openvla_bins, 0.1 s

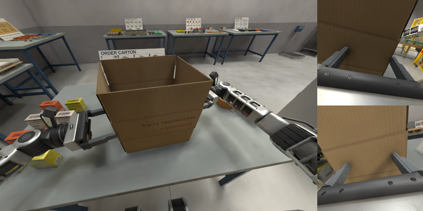R 116 -26 455, -93 24 -26, -36 -64 68, 110. L -166 55 368, 92 -26 28, 38 64 -67, 110. Base. Head -8 42. Camera 452, 0 -74 -67

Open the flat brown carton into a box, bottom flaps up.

129 130 130 128 128 128 255 128 130 129 128 128 128 255 128 128 128 128 128
